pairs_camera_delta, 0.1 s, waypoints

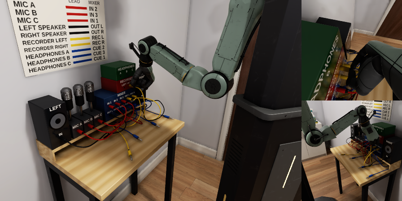R -86 -68 1031, -59 75 31, 59 13 80, 0, tips 22 45 128, 25 68 130, 8 52 81, -14 50 73. Base. Camera 539, 2 -92 -39

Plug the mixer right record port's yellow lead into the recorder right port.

position x=+2 y=+0 z=-1 rotation rx=+0.0 ry=-0.1 rz=-0.1 grip=+4 thumb thumb_x=+0 thumb_y=-5 thumb_z=+1 index index_x=-1 index_y=+6 index_z=+0 middle middle_x=+0 middle_y=+0 middle_z=+7 ring ring_x=+0 ring_y=-2 ring_z=+5 | base forward=+0 left=+0 turn_left=+0.0
